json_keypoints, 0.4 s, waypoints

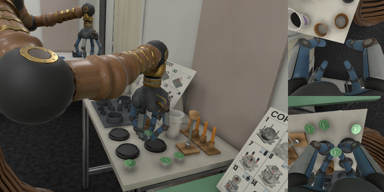R 532 -389 85, 1 0 -100, -65 76 -1, 23, tips 0 -22 177, 22 0 177, 0 21 178, -21 0 177. L 483 479 217, 0 0 -100, -51 -86 0, 96, tips 0 58 179, 58 0 179, 0 -57 179, -57 0 179. Base. Camera 222 -972 453, 41 85 -33, 91 -41 9
{"right": {"points": [530.7, -388.7, 204.9, 545.8, -405.1, 85.0, 517.5, -372.5, 84.7], "thumb": [0.0, -21.7, 177.4], "index": [21.7, -0.5, 177.3], "middle": [0.1, 21.1, 177.8], "ring": [-21.1, -0.3, 177.4]}, "left": {"points": [482.9, 479.1, 337.3, 453.6, 429.0, 217.4, 512.3, 528.5, 217.2], "thumb": [0.0, 58.1, 178.9], "index": [57.6, 0.0, 178.7], "middle": [0.0, -57.1, 178.7], "ring": [-57.1, 0.0, 178.7]}, "base": [0.0, 0.0, 0.000]}

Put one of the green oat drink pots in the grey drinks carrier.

{"right": {"points": [573.8, -245.8, 212.4, 584.5, -255.1, 92.4, 563.6, -235.9, 92.4], "thumb": [0.0, -13.7, 173.5], "index": [9.0, -0.1, 171.0], "middle": [0.0, 8.1, 171.4], "ring": [-8.5, -0.1, 171.1]}, "left": {"points": [483.0, 479.8, 336.7, 453.6, 429.5, 216.9, 512.6, 529.3, 216.5], "thumb": [0.0, 57.6, 178.1], "index": [58.0, 0.0, 178.8], "middle": [0.0, -57.5, 178.8], "ring": [-57.5, 0.0, 178.8]}}
